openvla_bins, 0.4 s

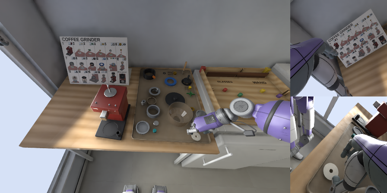R 254 180 553, 0 63 78, -100 4 -3, 32, tips 16 14 108, 16 79 109, 6 43 74, -10 40 66. L -441 -120 317, 0 56 83, -3 83 -56, 96, tips 15 12 123, 21 -106 124, 4 -106 125, -13 -107 122. Base. Head 1 51. Camera 580, 0 -63 -78

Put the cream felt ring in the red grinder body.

129 141 144 128 128 128 85 128 128 128 128 128 128 128 128 128 128 128 128 128 128 128 128 128 128 255 128 128 128 128 128 128 128 128 128 128 128 128 128 128 128 128 128
